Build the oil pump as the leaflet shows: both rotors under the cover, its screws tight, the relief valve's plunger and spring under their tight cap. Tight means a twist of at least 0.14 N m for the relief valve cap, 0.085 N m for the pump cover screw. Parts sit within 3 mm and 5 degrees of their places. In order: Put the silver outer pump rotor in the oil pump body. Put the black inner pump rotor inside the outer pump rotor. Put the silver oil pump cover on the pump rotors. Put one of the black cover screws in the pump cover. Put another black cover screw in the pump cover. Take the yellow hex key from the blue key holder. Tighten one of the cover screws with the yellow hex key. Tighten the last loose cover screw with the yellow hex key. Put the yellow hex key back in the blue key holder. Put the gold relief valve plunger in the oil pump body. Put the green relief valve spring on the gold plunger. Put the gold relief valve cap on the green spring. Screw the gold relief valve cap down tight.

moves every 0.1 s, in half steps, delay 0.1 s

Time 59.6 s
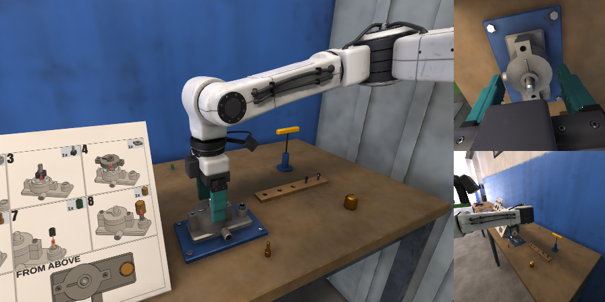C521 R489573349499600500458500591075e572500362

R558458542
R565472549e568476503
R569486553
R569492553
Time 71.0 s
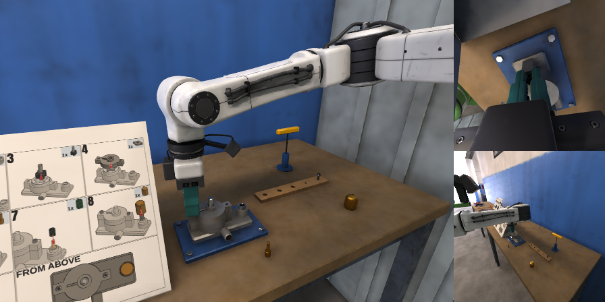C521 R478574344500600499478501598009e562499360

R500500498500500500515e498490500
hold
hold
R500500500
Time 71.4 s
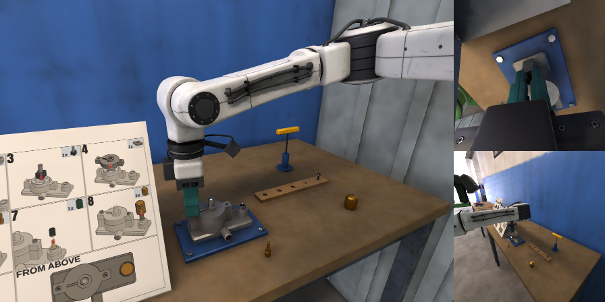C521 R478574344500600500478500598009e561498360

hold
hold
hold
hold
R502480502
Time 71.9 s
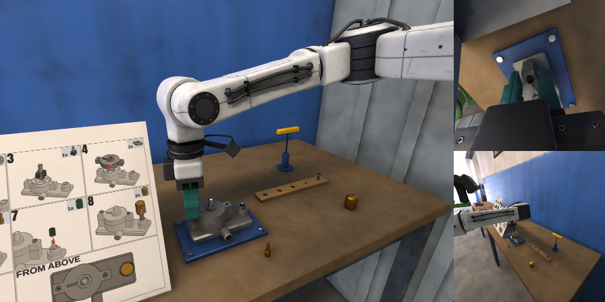C521 R478574344500600499478501598024e561498360

R505462507
R518448518
R535448534500498500500e539466508
R553460548500496500500
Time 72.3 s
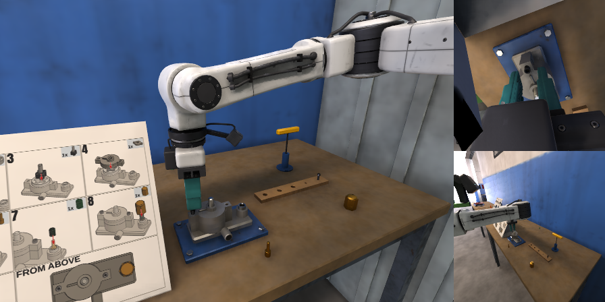C521 R480567346500600500478500598024e564495360

R563478553500492500500
R569492553500492500500e570488507
R571496552500492500500
R573500552500492498500
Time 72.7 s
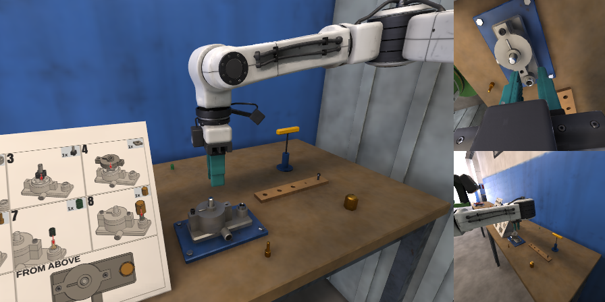C521 R493562356500600500474500596024e578490363

R573500552500492498500
R573504550500490500500e569496497
R575504550500490500500
R575506550500492500500
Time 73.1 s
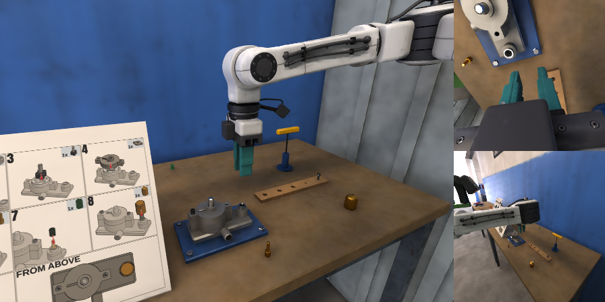C521 R508562367500600500467500595024e593490363

R575508548500492500500
R575506548500492500500e560498488
R576506546500492498500
R574508546500494498500
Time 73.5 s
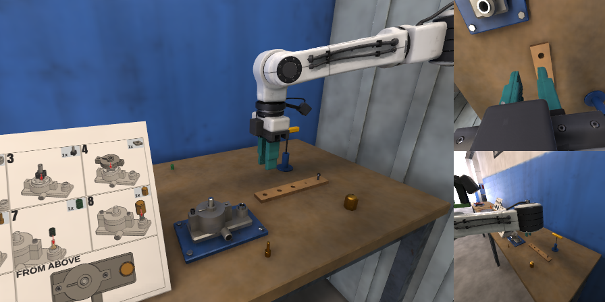C521 R524563378500600500462500592024e608491360

R574510546500496500500
R576510546e552502481
R576512544
R574516544
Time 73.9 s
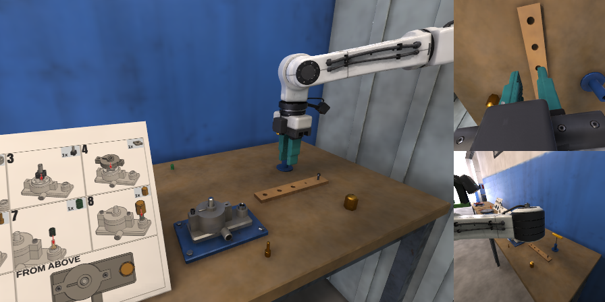C521 R541565388500600499458501591024e620491357

R574518546e538508484
R574524544
R572530542
R565546537
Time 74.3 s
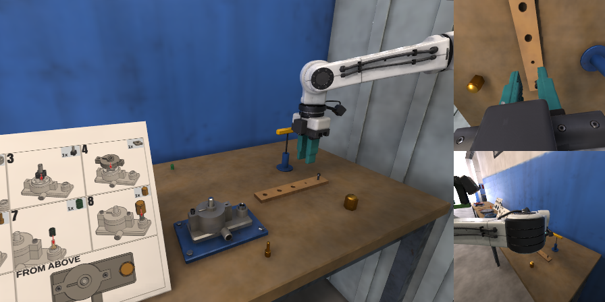C521 R556569397500600499458501591024e628494353

R553554530e519530492
R534556518
R521550508
R510540503
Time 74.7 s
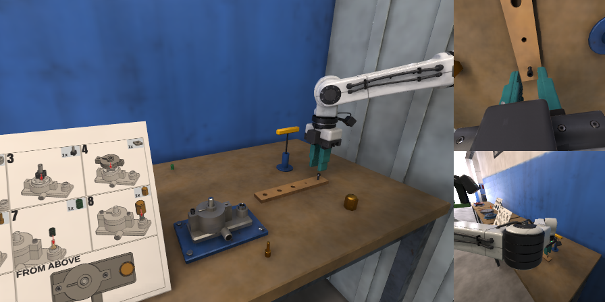C521 R568580404500600499458501591024e632500351

R504526500
R500512500
hold
hold
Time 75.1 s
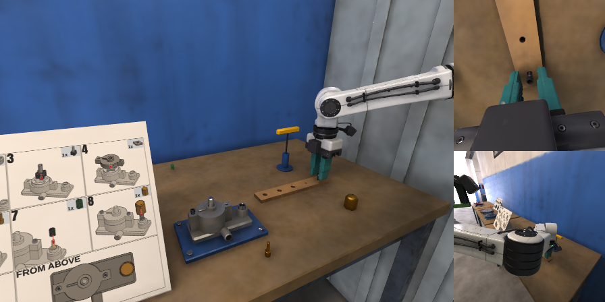C521 R569586404500600499459501591024e633504351

R500500500500500500476
hold
hold
hold
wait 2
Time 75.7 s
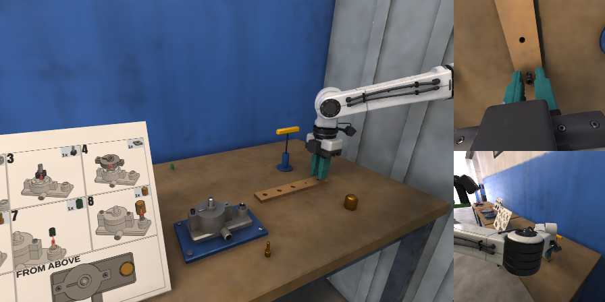C521 R569586404500600500459501591013e633504351

hold
hold
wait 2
R500488500e500488500
R500474500
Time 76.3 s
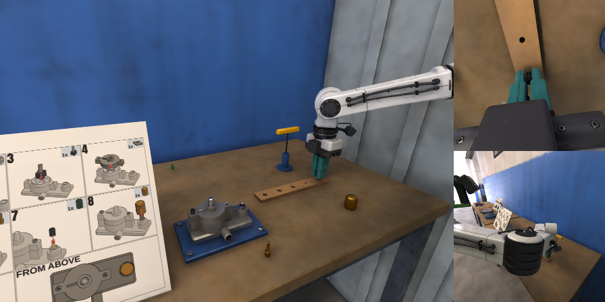C521 R569586404500600499459501591009e633504351

R496464498
R491458493
R472446481
R455444469
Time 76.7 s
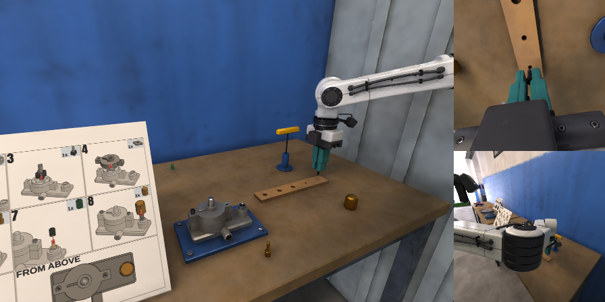C521 R567578403500600500459500591009e633500351

R440450460e477462512
R434460455
R429468452
R429474450
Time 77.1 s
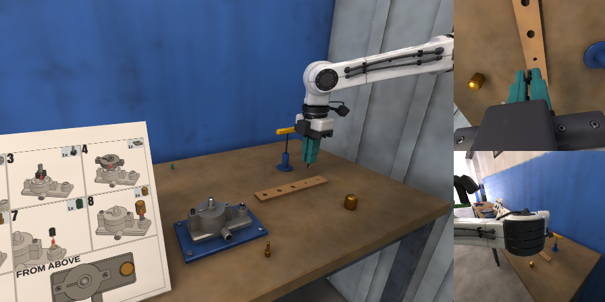C521 R554568394500600500459500591009e629493353

R429480450e462484516
R429482448
R429486448
R429488446
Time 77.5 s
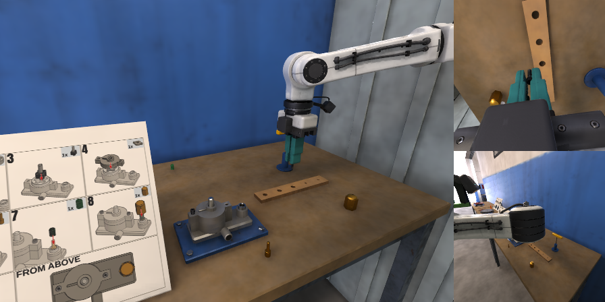C521 R539564383500600500459500591009e621490356

R429490446e446492516
R427492446
R427494446
R427496446e436500513
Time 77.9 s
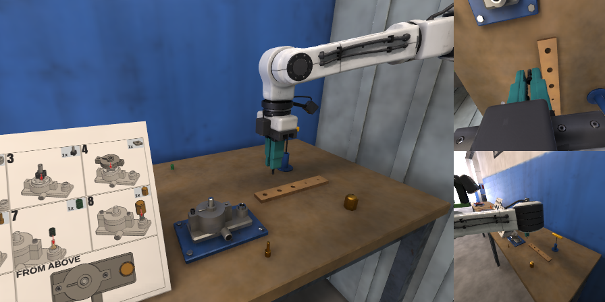C521 R524562372500600500459500591009e610489360

R429500446
R429502446
R427504446e429504507
R429508450
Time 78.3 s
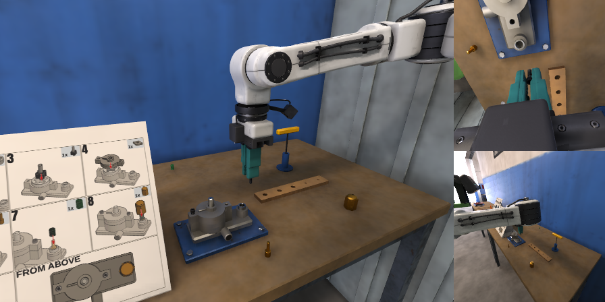C521 R508562360501600500459501591009e595490362

R442516460
R459522472
R476524483
R489522493
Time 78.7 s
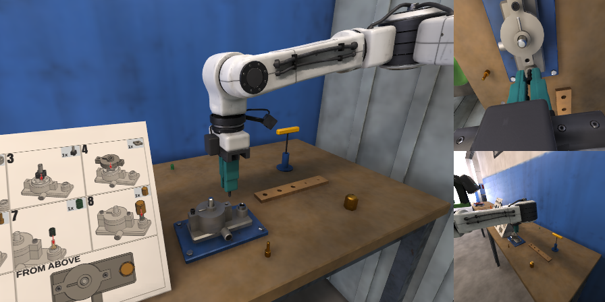C521 R497566353501600499459501591009e582492363

R498512498
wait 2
R500500500
hold
R498500498
R498502498
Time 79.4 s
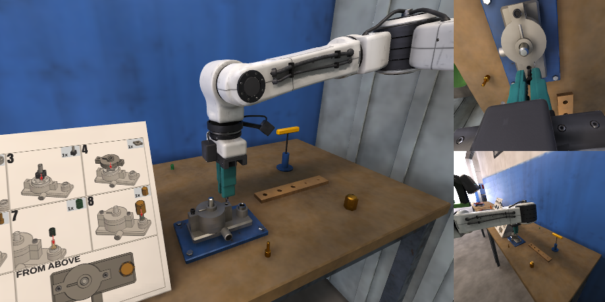C521 R496568352500600500459501591009e581494363

Re496496500
R498502500
R498502498
hold
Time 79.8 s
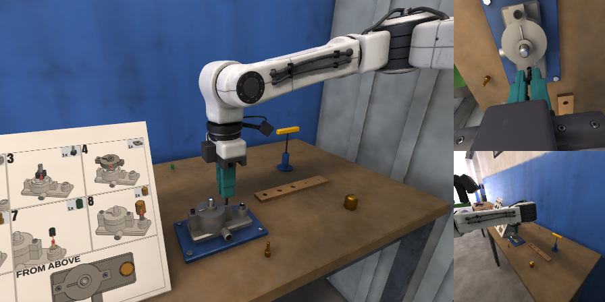C521 R496568352500600500459501591009e580494363

R500504500
R500506500
R500506500
R500504498
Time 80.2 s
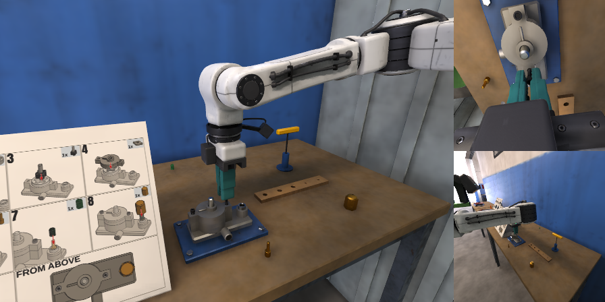C521 R496569352500600500459501591009e580495363

R500504500
R500506500
R500506500
R500506500
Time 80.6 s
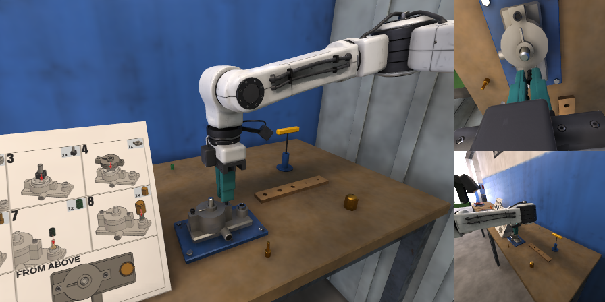C521 R496571352500600500459501591009e580496363

R500506500
R500506500
R500504500
R500504500
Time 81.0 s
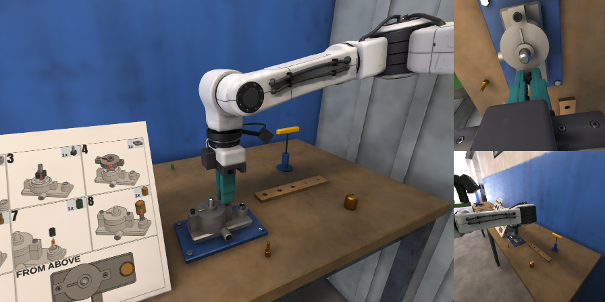C521 R496572352500600500459501591009e580496363

hold
hold
hold
R502500500
R502502500
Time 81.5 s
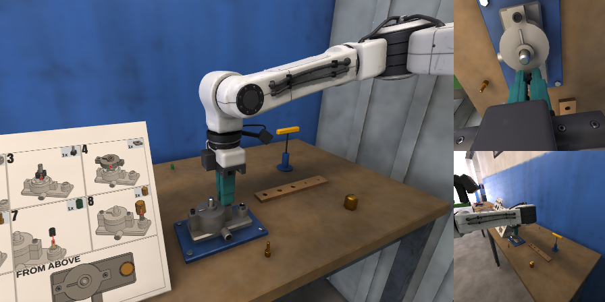C521 R496572352500600500459501591009e580497363

hold
hold
R500500500
R502502500
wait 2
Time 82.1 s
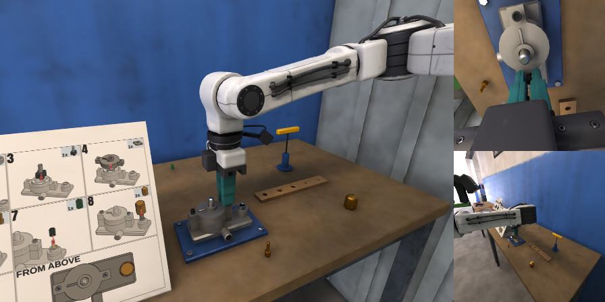C521 R496573352500600500459500591009e580497363

hold
R500500500
hold
R500502500500504500500
R500502500500510500500
R500502500500516500500
R500502500500520500500e500496500
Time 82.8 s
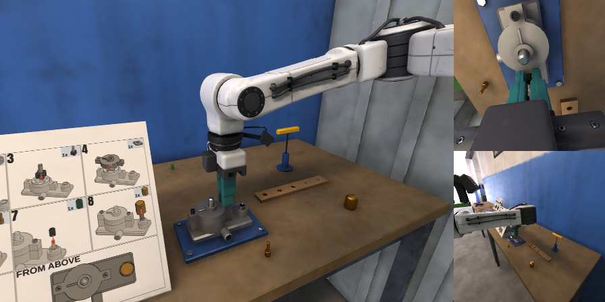C521 R496573352500600500462501592009e580498363

R500502500500520500500
R500502500500516500500
R500502500500512500500
R500500500500508500500
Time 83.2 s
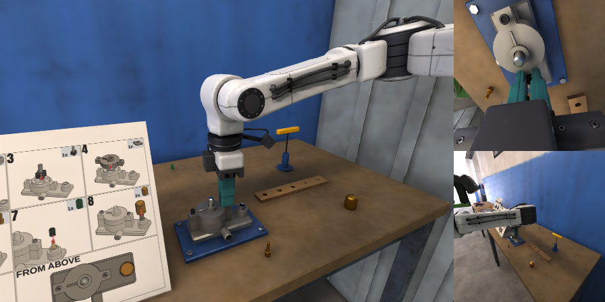C521 R496574352500600500474500597009e580497363

hold
hold
hold
R500500500500500500515
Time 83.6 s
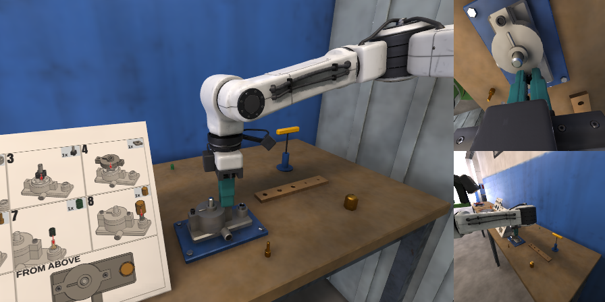C521 R496574352500600500478500598009e580498363

hold
hold
hold
hold
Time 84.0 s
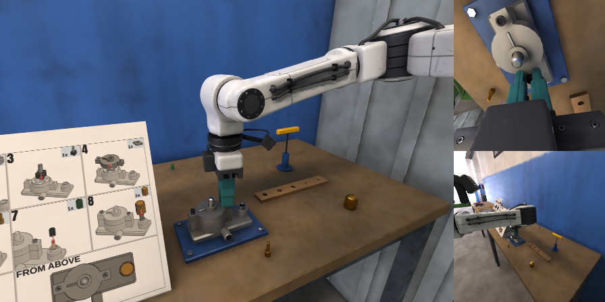C521 R496574352500600500478500598015e580498363

hold
hold
hold
R502482502
R503460506
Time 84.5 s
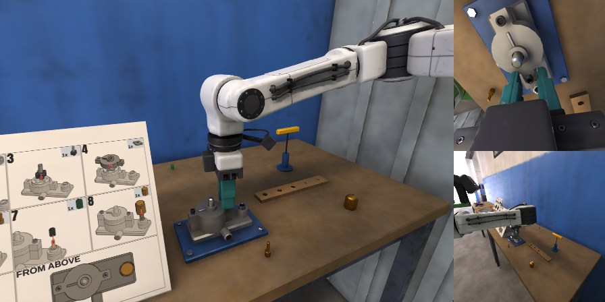C521 R496574352500600499478501598024e580498363

R512440519
R523432535500496500500e528458499
R535436550500494500500
R542446561500492500500
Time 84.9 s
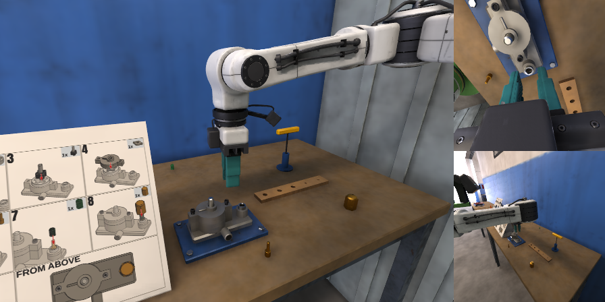C521 R500561357500600500476500597024e584491363

R543458567500490500500
R543466569500490498512e539478494
R545472571500490498500
R547474573500490500500
